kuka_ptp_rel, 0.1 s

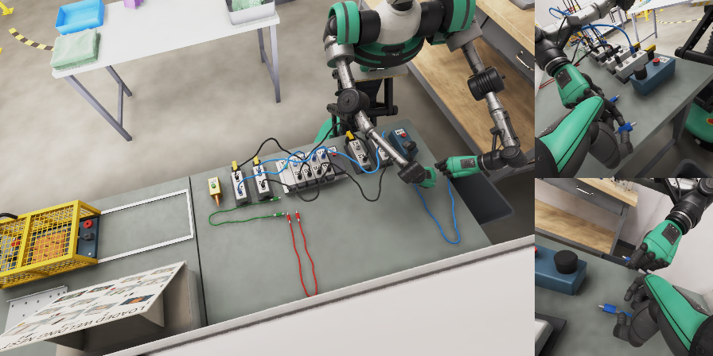R joints 73 0 -48 35 81 -85 -61, 569 26 26, -24 0 -97, 3 100 0, 12, tips 17 28 107, 17 66 108, 6 43 74, -10 40 66, -21 39 59. L joints 68 21 -43 51 86 -100 -70, 547 143 40, -25 3 -97, 11 99 0, 3, tips 18 -34 106, 18 -58 108, 7 -45 63, -10 -44 55, -22 -42 50. Torso joints 238. Base. Camera 990 -513 992, -46 -4 -89, 8 99 -9

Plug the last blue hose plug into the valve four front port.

R: PTP_REL {A1 0.20, A2 -0.35, A3 -0.07, A4 -0.74, A5 0.10, A6 -0.47, A7 -1.11}
R: GRIP(11.3)
L: GRIP(0.5)
